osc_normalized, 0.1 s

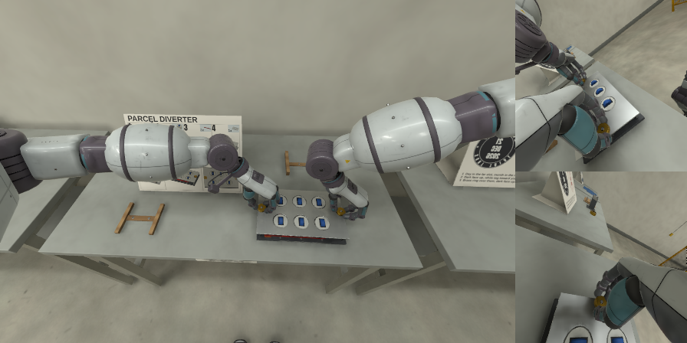R 486 -268 66, 0 0 -100, -37 -93 0, 18, tips 20 39 153, 35 77 155, 8 78 154. L 492 6 66, 1 0 -100, 12 99 0, 16, tips 28 -40 152, 35 -81 154, 7 -72 152. Base. Head 3 50. Camera 149 3 661, 64 3 -77, 4 -100 0

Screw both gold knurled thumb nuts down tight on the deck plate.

[0.000, 0.000, 0.000, 0.000, 0.000, 0.000, 0.94, 0.000, 0.000, 0.000, 0.000, 0.000, 0.000, 0.000, 0.000, 0.000, 0.000, 0.003, -0.002, 0.000, 0.000, 0.000, 0.97, 0.000, 0.000, 0.000, 0.000, 0.000, 0.000, 0.000, 0.000, 0.000, -0.002, 0.000, 0.000, 0.000, 0.000]
